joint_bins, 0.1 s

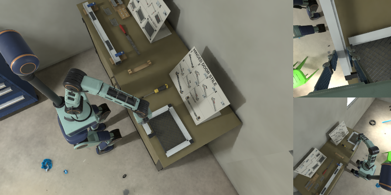R joints 25 14 -17 106 5 61 -134, 369 -277 59, 0 1 -100, 100 0 0, 32. Torso joints 304. Base. Camera 236 -599 1355, 16 33 -93, 88 -47 -1

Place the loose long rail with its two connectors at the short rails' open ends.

136 136 127 117 131 132 118 0 128 128 128 128
